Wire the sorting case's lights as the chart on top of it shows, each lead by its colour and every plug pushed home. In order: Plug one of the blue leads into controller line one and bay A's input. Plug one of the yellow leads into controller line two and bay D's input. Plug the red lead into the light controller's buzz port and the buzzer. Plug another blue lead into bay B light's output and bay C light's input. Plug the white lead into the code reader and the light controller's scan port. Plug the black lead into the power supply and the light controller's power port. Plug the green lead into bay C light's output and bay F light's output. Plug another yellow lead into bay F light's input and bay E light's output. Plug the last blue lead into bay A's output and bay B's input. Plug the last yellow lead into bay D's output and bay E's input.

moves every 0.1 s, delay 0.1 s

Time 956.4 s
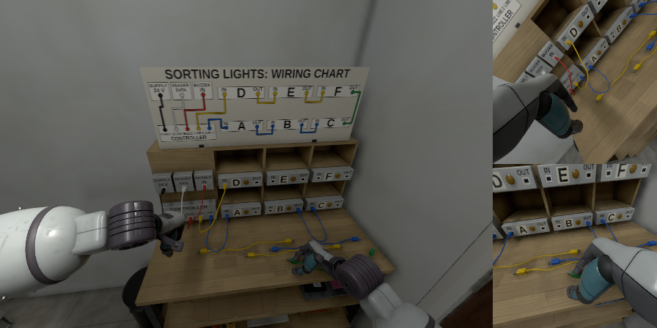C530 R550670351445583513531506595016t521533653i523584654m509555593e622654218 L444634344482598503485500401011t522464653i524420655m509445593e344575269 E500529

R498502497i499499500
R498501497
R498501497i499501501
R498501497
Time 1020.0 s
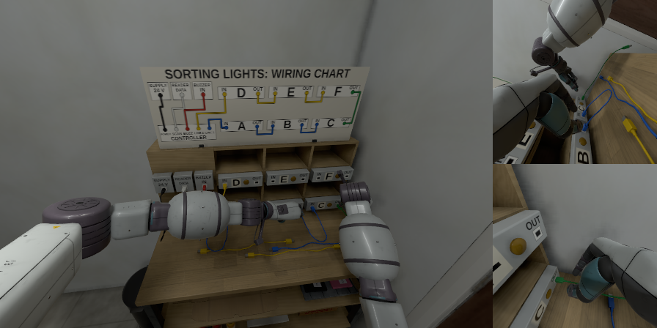C530 R621649409491584554599504510011t521536653i523580655m509554593e586654274 L552647388536571560409540508011t522464653i524420655m509445593e405588322 E500529

R497496487 L498498476499504500500
R497495487 L497497476500504500500
R497495487 L497498475500504500500
R497495487 L497498476500504500500
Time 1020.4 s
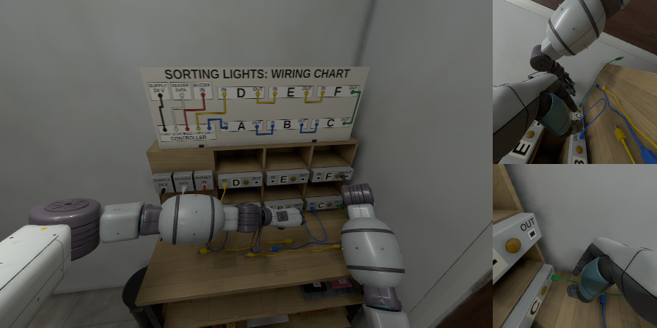C530 R620647403491584553599504510011t521536653i523580655m509554593e586656270 L551646378539572558409540513011t522464653i524420655m509445593e400587320 E500529

R498495487 L498499476499504500500
R498497487 L498500478499503500500
R498498489 L499499482500503500500e494497498
R498498492 L499500486
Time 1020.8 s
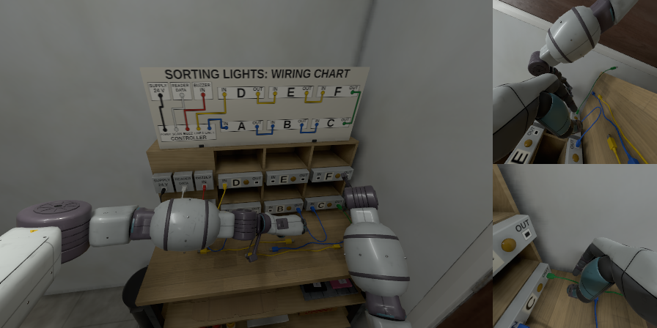C530 R619646398491584553599504510011t521536653i523580655m509554593e586658267 L550645368542572555410540517011t522464653i524420655m509445593e397587319 E500529

R498498496 L500499491
R499499498 L500501495499501500500
hold
hold
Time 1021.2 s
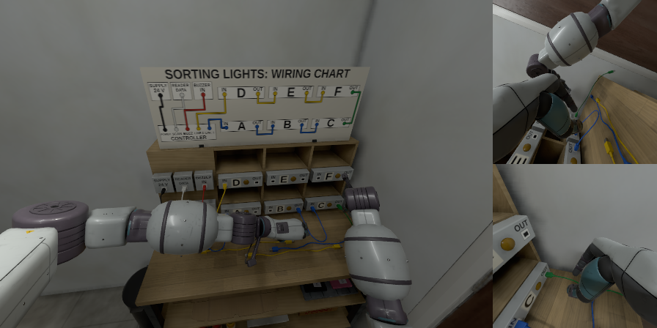C530 R618645396491584553599504510011t521536653i523580655m509554593e586658266 L550645366543572555410540518011t522464653i524420655m509445593e396586318 E500529

R500501500
hold
R500500499t500497500i500503500
R500501498500500499500t500494500i499506500
R501502494
